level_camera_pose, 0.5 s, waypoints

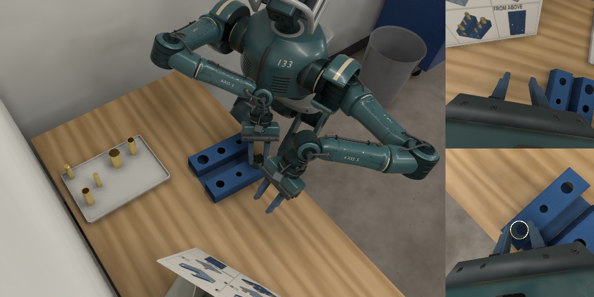R 152 1032 685, 1 86 -50, -100 -1 -3, 33. L 153 963 504, -41 86 -30, -60 0 80, 40. Base. Camera 1099, 3 82 58, 100 -4 0
R538758421501586450400499497033 L538741376459586470440500580040 B500500500

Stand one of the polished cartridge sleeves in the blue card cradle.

R538759421500586450400499497025
